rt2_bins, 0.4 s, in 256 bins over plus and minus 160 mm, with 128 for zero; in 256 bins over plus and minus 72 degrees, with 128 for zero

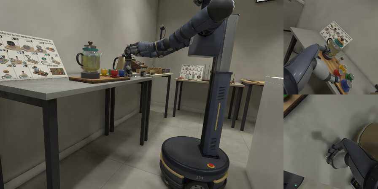R 609 -222 822, -61 7 -79, 75 -27 -60, 1, tips 15 39 124, 24 55 125, 7 55 126, -10 43 56, -22 42 51. L 499 250 1018, 66 -70 -26, -72 -69 1, 88, tips 15 5 124, 24 -98 126, 7 -99 125, -10 -40 66, -21 -39 59. Base. Camera 318 1239 931, 12 -98 -19, -99 -13 7

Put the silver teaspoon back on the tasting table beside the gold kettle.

0 133 130 129 128 129 128 215 128 122 128 128 134 128 128 134 128 128 127 134 128 128 130 128 128 128 128 128 128 20 128 128 128 128 128 128 128 128 128 128 128 128 128 128 128 128 128 128
